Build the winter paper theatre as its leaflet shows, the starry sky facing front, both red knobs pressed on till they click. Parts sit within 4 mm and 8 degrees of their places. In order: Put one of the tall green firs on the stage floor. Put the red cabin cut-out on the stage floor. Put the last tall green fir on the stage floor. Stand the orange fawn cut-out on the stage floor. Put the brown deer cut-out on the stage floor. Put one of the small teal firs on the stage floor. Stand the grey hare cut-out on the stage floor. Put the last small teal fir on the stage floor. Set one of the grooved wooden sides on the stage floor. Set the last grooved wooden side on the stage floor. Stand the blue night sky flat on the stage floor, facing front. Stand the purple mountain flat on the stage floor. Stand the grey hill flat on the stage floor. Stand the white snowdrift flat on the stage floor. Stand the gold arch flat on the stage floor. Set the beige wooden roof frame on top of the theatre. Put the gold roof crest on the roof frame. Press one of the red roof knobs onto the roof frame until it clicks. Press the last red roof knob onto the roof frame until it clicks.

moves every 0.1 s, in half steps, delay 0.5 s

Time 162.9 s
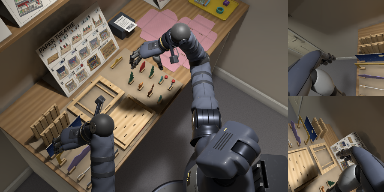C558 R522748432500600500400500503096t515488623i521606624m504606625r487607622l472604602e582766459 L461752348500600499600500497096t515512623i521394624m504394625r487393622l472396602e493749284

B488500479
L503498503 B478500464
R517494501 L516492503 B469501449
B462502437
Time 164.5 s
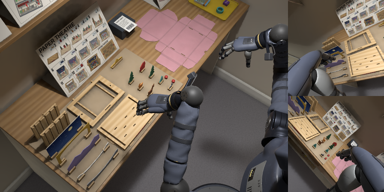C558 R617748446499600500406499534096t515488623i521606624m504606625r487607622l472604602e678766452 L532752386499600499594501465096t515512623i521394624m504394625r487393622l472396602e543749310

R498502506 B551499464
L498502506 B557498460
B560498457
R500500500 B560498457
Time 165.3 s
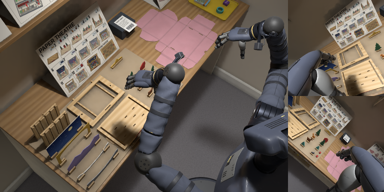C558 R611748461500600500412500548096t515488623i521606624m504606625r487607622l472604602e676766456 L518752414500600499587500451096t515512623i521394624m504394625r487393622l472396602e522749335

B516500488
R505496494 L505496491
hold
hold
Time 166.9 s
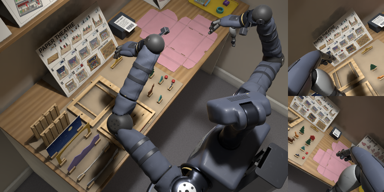C558 R606748478500600500420500560096t515488623i521606624m504606625r487607622l472604602e669766464 L507752445499600499579500439096t515512623i521394624m504394625r487393622l472396602e497749370

Ri498500500m502483467r504472453l505458452
Rm501496486l503486463
Rm500498493r500499492l500500482
Rm500500496r500500498l500501496
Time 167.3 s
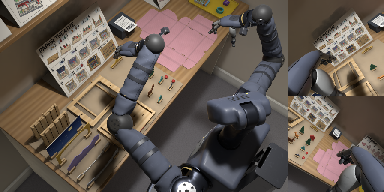C558 R606748478500600500420500560086t515488623i518605624m504573619r487582621l473592607e669766464 L507752445499600499579500439096t515512623i521394624m504394625r487393622l472396602e497749370

R486508498t500507501i500493501r500501496l501501497 L496506489503506500500t500493501i500507501m500508500r500508500l500505503e485508487
R457526498t500512502i500489502m500500499 L489520470509518502500t500489501i500512501m500512500r500512500l500509505e452518455
R432542498t500513501i500488501 L480534452513528503500t500487501i500513501m500512500r500512500l501509504e428524424
R413550495t500512500i500487500 L473542439514532502500t500488500i500511500m500512500r500512500l501510504e422526403
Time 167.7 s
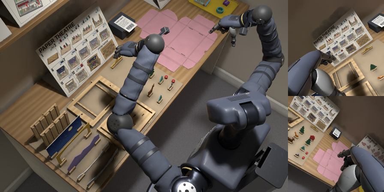C558 R606748478500600500420500560072t515488623i515605624m506544578r490539570l478538564e669766464 L507752445499600499579500439096t515512623i521394624m504394625r487393622l472396602e497749370

R407554496t500510500i500489500 L474546431514532502500t500488500i500511500m500512500r500512500l500508503
R407556496t500511500i500488500 L476548428514532502500t500488500i500510500m500512500r500512500l500513502e444554396
R409558497t500512500i500488500 L477550431513532503500t500488500i500511500m500512500r500512500l500513500e453558388
R408558499t500510500i500488500 L475550430513532503500t500489500i500512500m500512500r500512500l500510499e467568387
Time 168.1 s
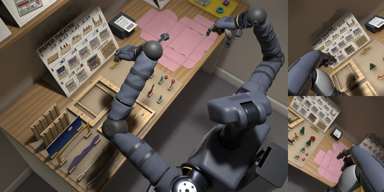C558 R600752478500600500420500561058t515497625i515596625m506544574r490540566l479539560e669766464 L506755441498600504573504432084t515503624i521405626m504403625r488403622l472402606e492751365

R406556497t500509500i500488500 L474550429513532500500t500491500i500505500m500505500r500505500l500503500e483578387
R404556496t500509500i500488500 L472552427513532500500t500498500i500506500m500505500r500505500l500505500e495576381
R406558497t500510500i500494500 L471552429513532503500t500497500e502560369
R408558499t500510500i500494500 L472552430513532503500t500498499i500503499m500502499
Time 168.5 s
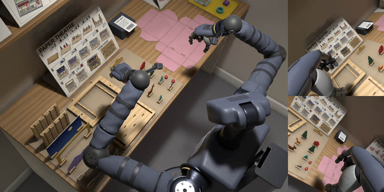C558 R580764477501600500420501560036t515511625i515581626m506543574r490540566l479539560e668759465 L500766427498599515554514417055t515488625i521418626m504419625r488418622l473417610e477760343

R408556499t500508498i501489497m500500499r500500499l500500499 L475550430514532502500t501488498i500506499m500503499
R406556497502498501500t500502500i500497500m500500501r500500499l499500500e398452519 L474550429514530502500t500499500i500501500m500501500
R406556497t501506498i501494498m500501500l500500499 L471552429513530503500t500495499i500503499m500502500
R405556499t501516495i502487495m500500497r500500498l500500498 L472552430513532503500t499504501i500497501m500499501
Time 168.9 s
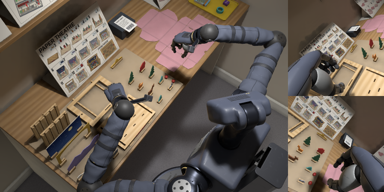C558 R559777476501600500420501560016t515523625i515566626m506543574r490540566l479539560e660741469 L494777411501597525532524408036t515479625i521428626m504428625r488428622l473426609e472776317

R405556499t499500501i499503501m500500501r500500501l501500501 L473550433514532502500
R406556497t499494502m500500501r500500501 L473550433513532503500i500497501
R409554497 L471550434513532503500
R418548499 L473550436513532503500
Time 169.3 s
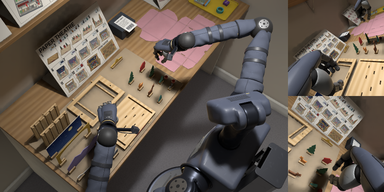C558 R539790476501600500420501560005t515531624i516559625m506543574r490540566l478539559e640726473 L489788396506594535509534406027t516473624i521433625m504431625r488429622l473428609e477784287

R439536498500500503500 L476546441513532503500
R472516500i500501500 L479540446513534503500
L489528460512528502500
R502498501 L497512482507514501500
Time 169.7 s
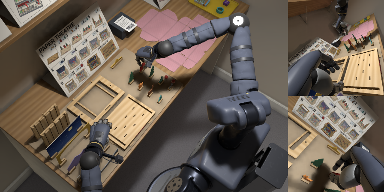C558 R518803475501600500420501560003t515534624i516559625m506544574r490540566l479539560e614723474 L483799381513590542486543411031t515476624i521430626m504430626r488429622l473428609e487782265

hold
hold
hold
R506478499
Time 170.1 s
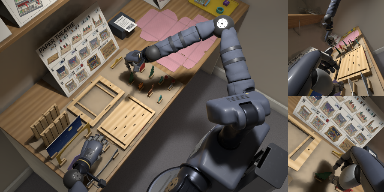C558 R508809475501600500420501559006t515532624i515561626m506544574r490540566l479539560e600726473 L478808368522585547465552422031t515476624i521430626m504430626r488429622l473428609e493785259

R518456500e533484501
R549446497e563484506
R580450494
R596454494
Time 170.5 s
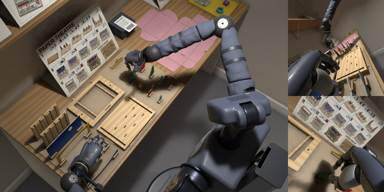C558 R508809475500600500420500560006t515532624i516561626m506544574r490540566l479539560e600726473 L478809367524584548463554424031t515476624i521430626m504430626r488429622l473428609e493787259

R602458494
R602462494
R602466494
R604466493
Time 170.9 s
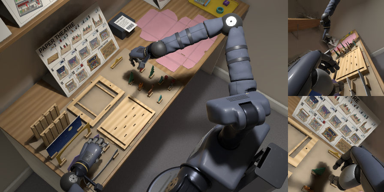C558 R515800474500600500420500560006t515532624i516561626m506544574r490540566l479539560e607723473 L478809367524584548463554424031t515476624i521430626m504430626r488429622l473428609e493787259

R603468495
R593472494
R576478493
R544488497
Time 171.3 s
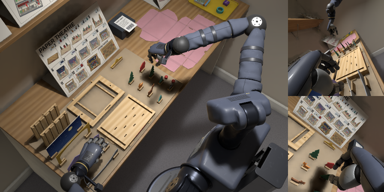C558 R537791473499600500420499560006t515532624i516561626m506544574r490540566l479539560e632723473 L478809367524584548462554424031t515476624i521430626m504430626r488429622l473428609e493787259

R514496499
R500500500
hold
R500500500500500500500 L501500498
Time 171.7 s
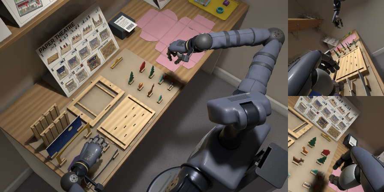C558 R559784472499600500420499560006t515532624i516561626m506544574r490540566l479539560e657738470 L478809367524584548462554424031t515476624i521430626m504430626r488429622l473428609e493787259

R502500501
R503500505499502502500
R505502512499504502500
R507504516499508502500
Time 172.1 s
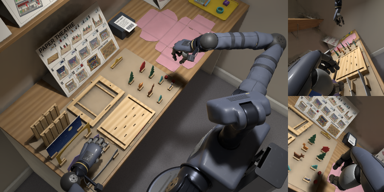C558 R562783472500600500420500559006t515532624i516561626m506544574r490540566l479539560e662744468 L478809367524584548463554424031t515476624i521430626m504430626r488429622l473428609e493787259

R509504520497510503500
R512504526496510505500
R513506529496512505500
R511510530495514506500
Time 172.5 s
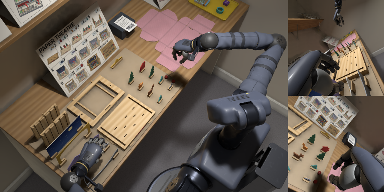C558 R562783472499600500420500560006t515532624i516561626m506544574r490540566l479539560e662745468 L478809367524584548462553424031t515476624i521430626m504430626r488429622l473428609e493787259

R510514532492514506500
R508518530492514506500e505538497 Le499500502
R504522529492512506500e498546499
R497526529489512507500e493552502
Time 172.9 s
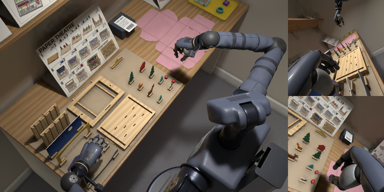C558 R565784477497600497425499566006t515532624i516561626m506544574r490540566l479539560e664750468 L478809367524584548462553424031t515476624i521430626m504430626r488429622l473428609e493787259

R491530524488510505500e486550504
R482530519489508507500e483550504
R473534511489506507500e476552506
R464532506491504505500e465550510
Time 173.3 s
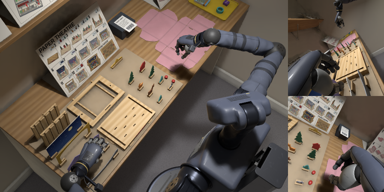C558 R566787484491599493432500573006t515532624i516561626m506544574r490540566l479539560e666756466 L478809367524585548462553424031t515476624i521430626m504430626r488429622l473428609e493787259

R453530500491500505500e454544514
R444526495492496504500e448540516
R438522490493494502500e441532518
R432518485497492500500e435522519
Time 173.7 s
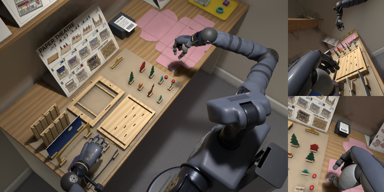C558 R563794489486598484437503578006t515532624i516561626m506544574r490540566l479539560e664768467 L478809367524585548462553424031t515476624i521430626m504430626r488429622l473428609e493787259

R429514480500490500500e432514519
R427508475501490498500e429506519
R427502475505490497500e427498519
R428496474508488496500e429492516
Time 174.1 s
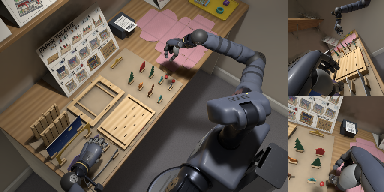C558 R552800488483596477436507577006t515532624i516561626m506544574r490540566l479539560e654778470 L478809367524585548462553424031t515476624i521430626m504430626r488429622l473428609e493787259

R434492473509488495500e430482515
R438488474509488495500e434474513
R445486478512490495500e440472510
R451484480515490494500e447470508
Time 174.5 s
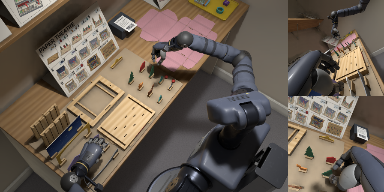C558 R536803483487596475431509572006t515532624i516561626m506544574r490540566l479539560e638782474 L478809367524585548462553424031t515476624i521430626m504430626r488429622l473428609e493787259

R457484483515492494500e451470506
R463484488514494496500e458470504
R469484490513494497500e465472502
R475486492513496497500e470472501
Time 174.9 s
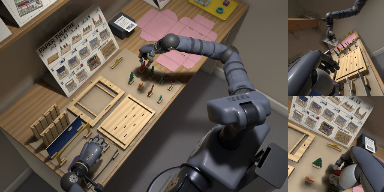C558 R522801478493598482425507565006t515532624i516561626m506544574r490540566l479539560e623778478 L478809367524585548462553424031t515476624i521430626m504430626r488429622l473428609e493787259

R481490495511496496500e476476501
R485490496507496498500e484484500
R491494498504498498500e490492499
R497498500503500500500e497494500
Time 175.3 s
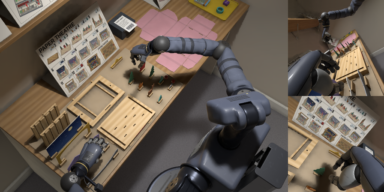C558 R513798475498600492421503562006t515532624i516561626m506544574r490540566l479539560e611771479 L478809367524584548462553424031t515476624i521430626m504430626r488429622l473428609e493787259

R500498500e500498500
hold
hold
hold
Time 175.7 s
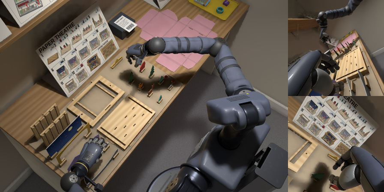C558 R509796474500600499419500559006t515532624i516561626m506544574r490540566l479539560e606766479 L478809367524584548462553424031t515476624i521430626m504430626r488429622l473428609e493787259

R497526500
R496552502
R497562503
R497554503
R499534502
